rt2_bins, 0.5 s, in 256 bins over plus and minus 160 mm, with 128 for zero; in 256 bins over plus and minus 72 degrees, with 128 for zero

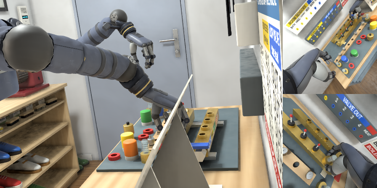R 614 -42 78, 0 0 -100, 100 7 0, 25, tips 13 28 124, 24 68 125, 6 66 125, -10 40 64, -21 39 57. L 502 401 214, 0 0 -100, -86 51 0, 31, tips 15 -23 124, 24 -70 125, 7 -70 125, -10 -40 66, -21 -39 60. Base. Camera 689 -990 399, -15 97 -21, 98 12 -14

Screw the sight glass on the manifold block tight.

0 128 128 128 128 128 74 233 131 130 128 128 126 128 128 126 128 128 128 124 128 128 125 128 128 128 128 128 128 172 128 128 128 128 128 128 128 128 128 128 128 128 128 128 128 128 128 128
